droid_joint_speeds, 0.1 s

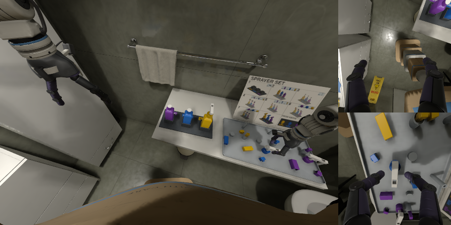R joints 83 70 -124 73 -50 8 121, 297 -586 76, -1 0 -100, 91 -41 0, 46, tips 0 -31 146, 0 31 146. L joints 146 31 -124 113 -71 42 -105, 342 256 426, 0 0 -100, 0 -100 0, 126, tips 0 75 146, 0 -74 147. Torso joints 624. Base. Camera 90 -5 686, 61 -2 -79, -3 -100 0

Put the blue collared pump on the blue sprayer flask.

[-0.42, -0.23, 0.02, -0.33, 0.36, 0.12, 0.05, 0.64, 0.000, 0.000, 0.000, 0.000, 0.000, 0.000, 0.00, 0.00, 0.00, 0.00, 0.00, 0.00, 0.00, 0.00, 0.000, 0.000, 0.000, 0.000, 0.000, 0.000, 0.000, 0.000, 0.000, 0.00]
